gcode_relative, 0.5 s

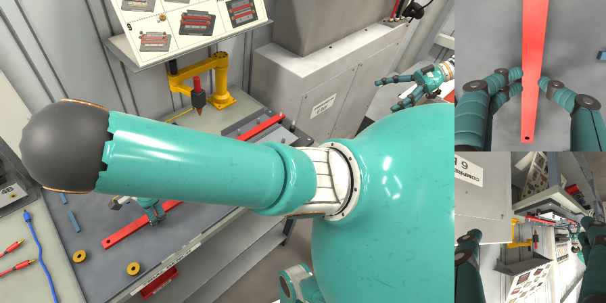R 398 -283 152, 26 79 -56, -95 31 0, 126, tips 0 -75 146, 12 74 147, -12 74 147. L 267 517 22, -3 -1 -100, 93 36 -3, 18, tips 0 19 145, 12 -17 147, -12 -17 146. Base. Camera -146 431 683, 64 -20 -74, -29 -96 0

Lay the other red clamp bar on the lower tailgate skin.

T2 G91 G1 X-1.0 Y-0.2 Z7.6 A0.0 B0.0 C0.0 S3.2
